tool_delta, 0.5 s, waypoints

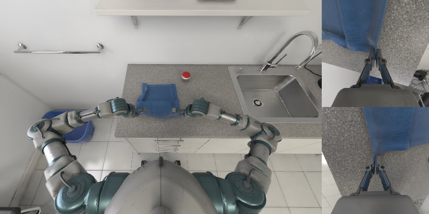R 140 719 357, -18 94 30, -1 -31 95, 2. L -151 717 358, 18 94 29, 0 30 -95, 2. Base. Head 0 60. Camera 1675, 0 87 50, 100 0 0

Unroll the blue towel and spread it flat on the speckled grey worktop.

R501440501506499501498 L500560502494499499498 B501500500 E500499
